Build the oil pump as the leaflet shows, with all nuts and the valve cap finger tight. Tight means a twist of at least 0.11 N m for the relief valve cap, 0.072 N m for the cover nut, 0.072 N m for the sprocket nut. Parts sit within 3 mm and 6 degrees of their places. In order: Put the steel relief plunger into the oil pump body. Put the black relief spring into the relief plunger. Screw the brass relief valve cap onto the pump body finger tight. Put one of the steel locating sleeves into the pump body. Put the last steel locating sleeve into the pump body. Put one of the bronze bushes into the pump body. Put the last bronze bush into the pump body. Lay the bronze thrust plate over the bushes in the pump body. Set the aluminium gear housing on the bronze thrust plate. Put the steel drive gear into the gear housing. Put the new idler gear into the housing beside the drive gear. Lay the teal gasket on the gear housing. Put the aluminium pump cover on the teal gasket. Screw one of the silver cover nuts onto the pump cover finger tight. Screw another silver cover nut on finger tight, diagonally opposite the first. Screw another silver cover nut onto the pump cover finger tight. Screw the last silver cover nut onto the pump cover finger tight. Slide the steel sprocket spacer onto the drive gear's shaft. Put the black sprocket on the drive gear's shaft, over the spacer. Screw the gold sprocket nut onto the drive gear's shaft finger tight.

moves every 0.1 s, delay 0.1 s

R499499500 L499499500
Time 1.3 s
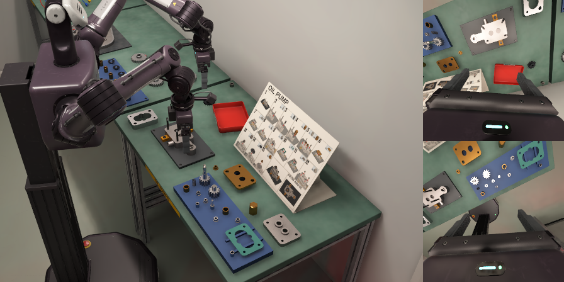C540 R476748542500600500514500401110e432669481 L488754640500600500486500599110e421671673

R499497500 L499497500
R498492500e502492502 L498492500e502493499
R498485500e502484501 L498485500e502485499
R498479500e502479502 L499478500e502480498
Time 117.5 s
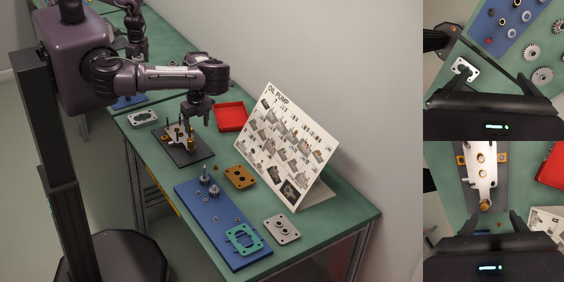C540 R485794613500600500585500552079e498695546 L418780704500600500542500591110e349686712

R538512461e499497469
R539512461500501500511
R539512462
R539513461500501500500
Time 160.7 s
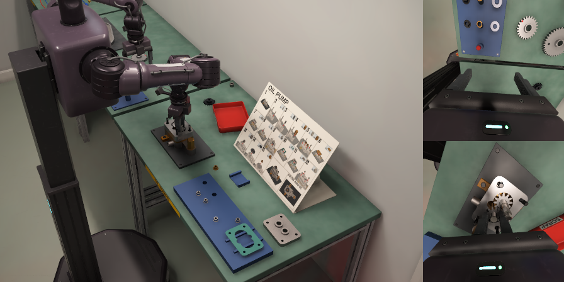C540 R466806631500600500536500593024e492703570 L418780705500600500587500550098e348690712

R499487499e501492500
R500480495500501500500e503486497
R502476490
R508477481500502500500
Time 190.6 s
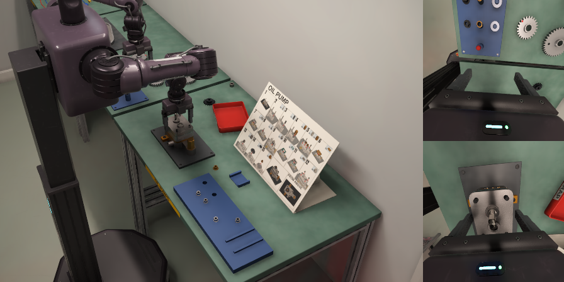C540 R463806635500600500587500550097e489699577 L418780705500600500587500550098e348690712

R500490498
R500481498
R500471498500499500500
R501467493500496500500
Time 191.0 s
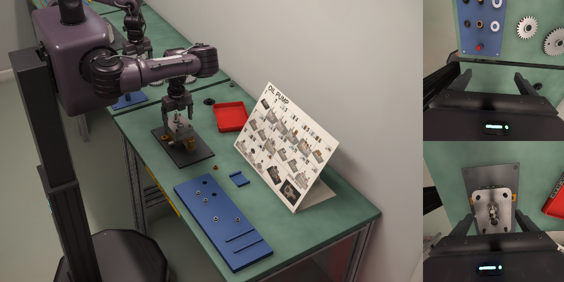C540 R463798635500600500586500550097e490695575 L418780705500600500587500550098e348690712

R503469485500490500500
R506479475500483500491
R509492463500475500500
R511503455500469500476e510487467
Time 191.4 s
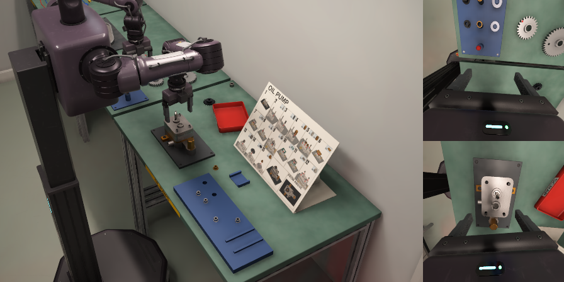C540 R465789627500600500575499567097e493689568 L418780705500600500587500550098e348690712

R513510451500466500500
R513513449500465500460
R513514449500464500500
R513513449500463500471e503507451
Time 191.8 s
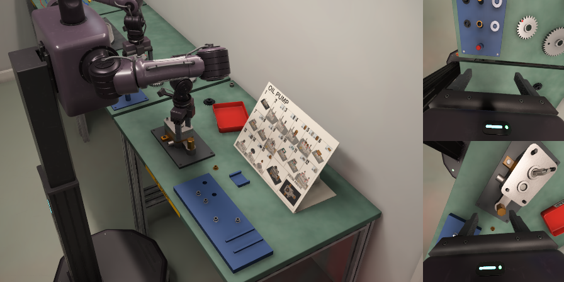C540 R472794603500600501524499597057e498684546 L418780705500600500587500550098e348690712

R512513449500463500500e500514448
R512514449500464500488e495517443
R513514449500464499500e488521439 Le504500501
R513514448500463499496e480520439
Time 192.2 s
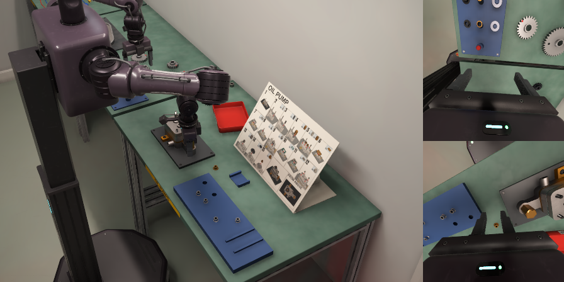C540 R478801581500600501469499595031e495692520 L418780705500600500587500550098e348690712

R513513449500463500500e476514441
R513514451500465500500e473510451
R512515456500468499500e474507459
R510515464500474499500e479505472
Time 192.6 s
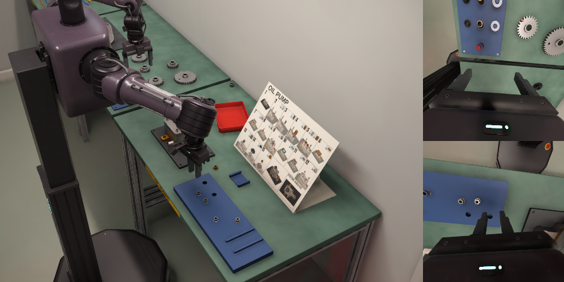C540 R483806562500600501429499571027e487696501 L418779704500600500587500550098e348690712

R506516474500481500500e487504484
R503513485500488500500
R501509494
R500505499500499499500
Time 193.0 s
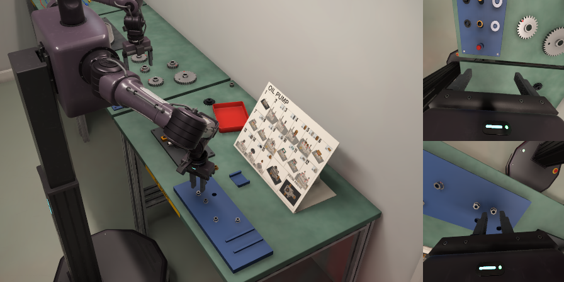C540 R485813552500600500414500551027e480698492 L418780704500600500587500550098e348690712

hold
hold
R499499499500500500500
hold
R500501499
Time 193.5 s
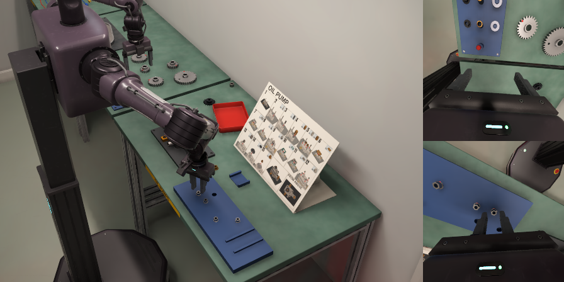C540 R485814552500600500414500551027e480698492 L418780704500600500587500550098e348690712

R499503500
R498506500499501501500
R499508501
R499509501
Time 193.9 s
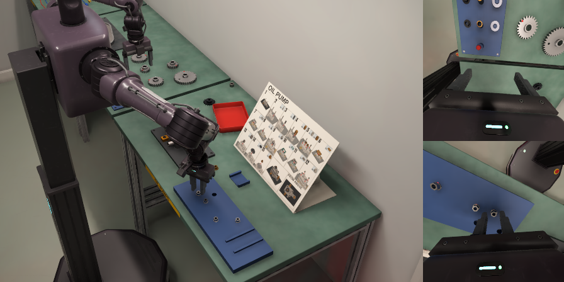C540 R485816552499600499414500551027e481699494 L418780704500600500587500550098e348690712

R499507500
R499504499
hold
hold
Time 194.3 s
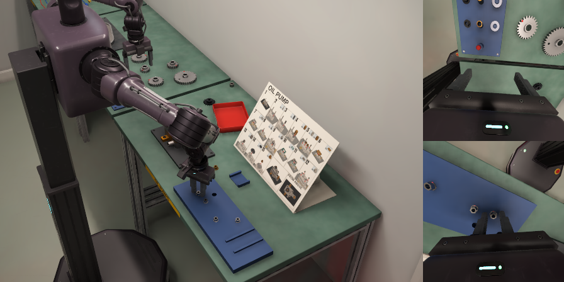C540 R485819552499600499414500551027e482700496 L418780704500600500587500550098e348690712

R499499500500500500473
hold
hold
R500500499
hold
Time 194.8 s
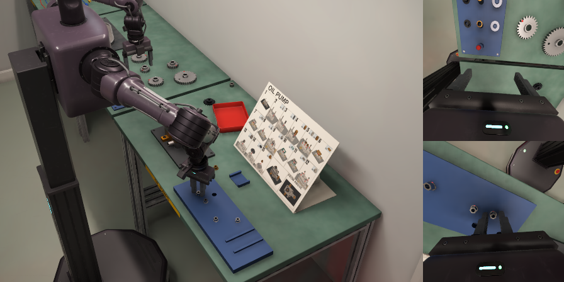C540 R485818552499600499414500551017e482700496 L418780705500600500587500550098e348690712

hold
hold
hold
R499494500
R499488503501497499500
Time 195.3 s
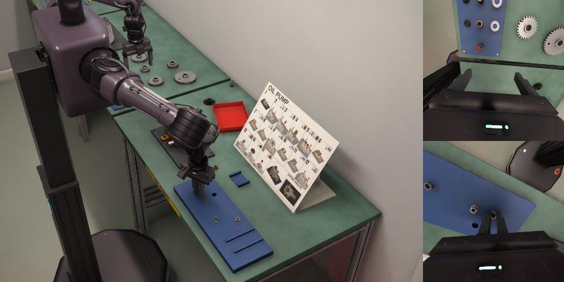C540 R485818552499600499414500551012e482700495 L418780705500600500587500550098e348690712

R498483511500492499500
R496480521500486500500
R495480534500478501500
R493482543500471500500
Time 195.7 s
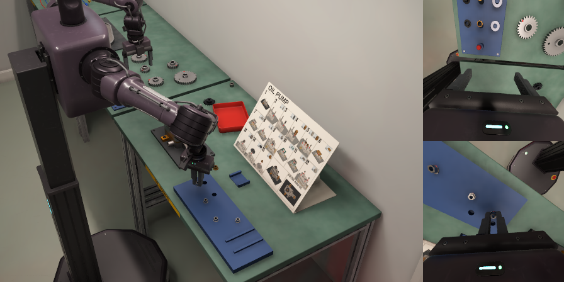C540 R484810562500600500405500532012e486698500 L418779704500600500587500550098e348690712

R492484550500467500500e526497548
R491486552500465500500e524496554
R492486553500465500500e520494557
R492486552500465500500
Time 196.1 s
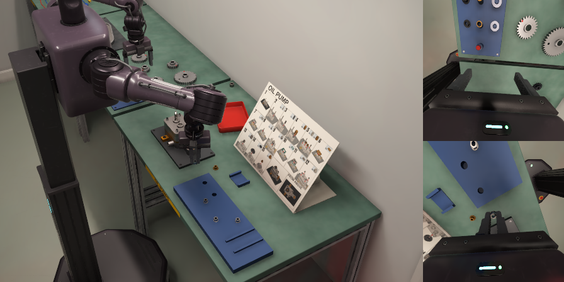C540 R481803585500600500402500479012e496696523 L418780705500600500587500550098e348690712

R491486551500465500500
R491486552501465500500
R492487552501465500500
R492487551501466500500
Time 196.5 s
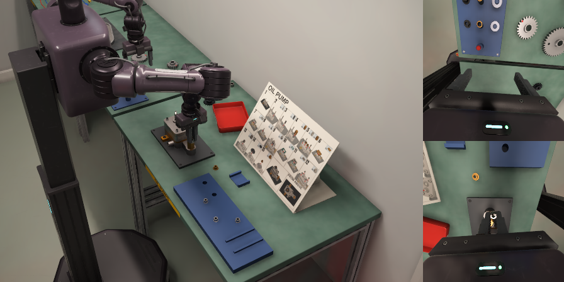C540 R478797609500600500427500431012e498693547 L418780705500600500587500550098e348690712

R493490546500469500500
R494494540500472500500
R496500529501480500500
R497504517501488500500
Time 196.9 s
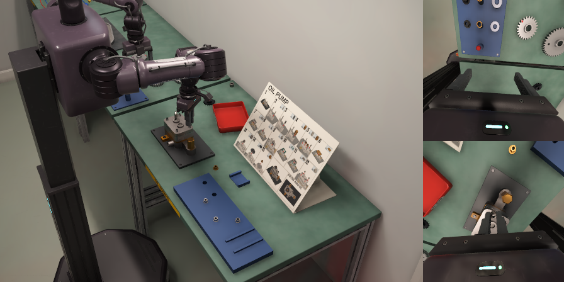C540 R475795627500600499461499408012e495691564 L418780705500600500587500550098e348690712

R498506506501494500500
R500505500
R500503498
R500501498500500500500
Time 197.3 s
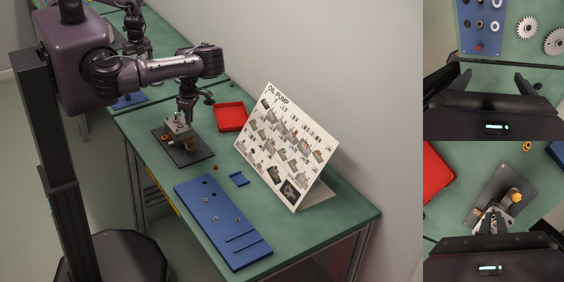C540 R475797629500600500466500406012e494692567 L418780705500600500587500550098e348690712

hold
R499499499
hold
hold
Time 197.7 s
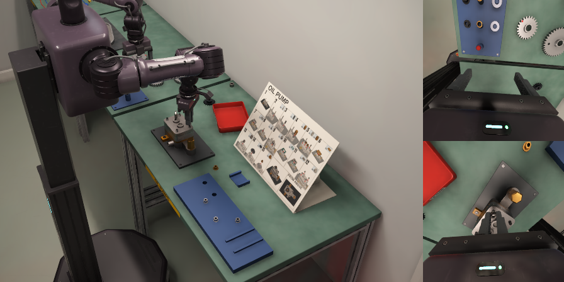C540 R475797629500600500467500406012e494692567 L418780705500600500587500550098e348690712

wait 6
R499500499
R499502499
R499504498
R499505498
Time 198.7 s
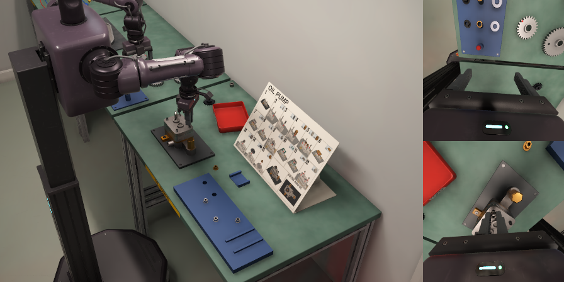C540 R475798629500600500466500406012e494693567 L418780705500600500587500550098e348690712

R499505499
R500505499
R500504498
R499499499
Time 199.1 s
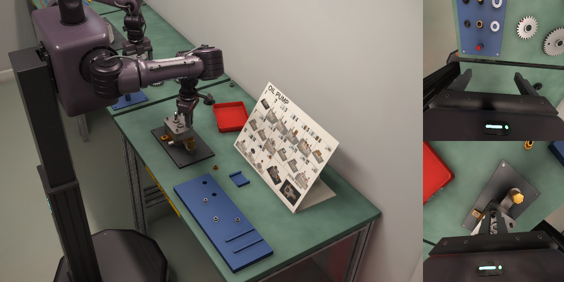C540 R475800629500600500466500406012e494694567 L418780705500600500587500550098e348690712

hold
hold
hold
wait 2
R499499499500504500500
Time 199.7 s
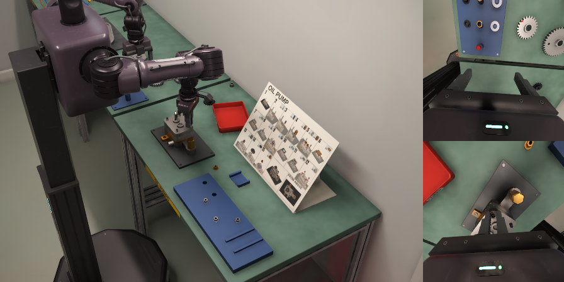C540 R475800629500600500466500406012e494694568 L418780705500600500587500550098e348690712

R499500499500525500500
R500500499500547500500
R500500499500556500500
R500500499500559500500
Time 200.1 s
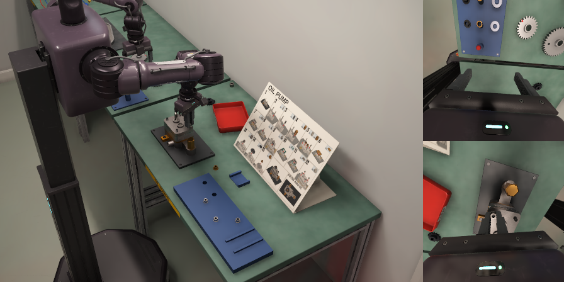C540 R475800629500600500420500440012e494699565 L418780705500600500587500550098e348690712

R500500499500559500500
R500500499500558500500
R500500499500558500500e499507499
R500500498500559500500e499502502
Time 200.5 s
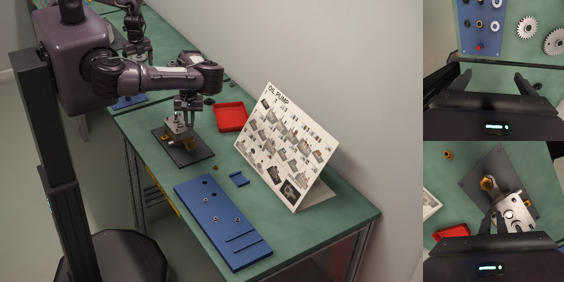C540 R475800629500600500403500526012e494705563 L418780705500600500587500550098e348689712

R500500498500559499500e500497502
R500500498500558500500
R500500498500558500500e499501503
R499500498500558500500
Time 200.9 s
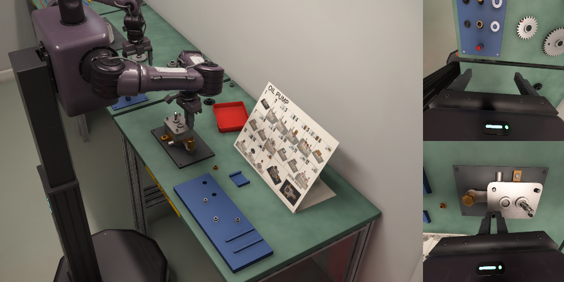C540 R475800629500600500460500592012e494705563 L418780705500600500587500550098e348690712

R499500498500558500500e499500503
R499500498500558500500e499498504
R499500498500558500500e499499504
R499500498500558500500e499503502
